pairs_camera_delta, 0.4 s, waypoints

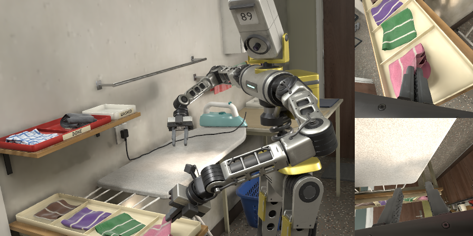R 10 109 1751, -4 86 -51, 98 -6 -18, 40. L -19 291 1176, -56 63 55, 83 40 39, 3. Base. Camera 1513, -10 -97 -24

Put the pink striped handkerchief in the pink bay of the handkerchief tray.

R: rotation rx=+0.0 ry=+0.1 rz=+0.0 grip=+1 | L: position x=+14 y=+5 z=+3 rotation rx=-4.0 ry=+4.8 rz=+1.0 grip=-3 | base forward=+0 left=+0 turn_left=+0.0
